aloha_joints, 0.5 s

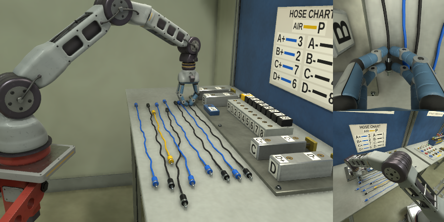R joints 42 49 69 -1 62 -152, 821 -469 15, -1 -1 -100, -34 94 -1, 2, tips 18 -8 147, 18 10 147, -18 13 145, -18 -13 146. Torso joints 330. Base. Camera -469 -620 402, 93 18 -32, 19 -98 0
[0.735, 0.853, 1.212, -0.015, 1.074, -2.649, 0.01, 0.018, -0.008, 0.147, 0.018, 0.010, 0.147, -0.018, 0.013, 0.145, -0.018, -0.013, 0.146, 0.330, 0.000, 0.000, 0.000]

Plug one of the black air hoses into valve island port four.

[0.736, 0.858, 1.213, -0.013, 1.072, -2.651, 0.21, 0.018, -0.021, 0.147, 0.018, 0.021, 0.147, -0.018, 0.020, 0.147, -0.018, -0.020, 0.148, 0.330, 0.000, 0.000, 0.000]
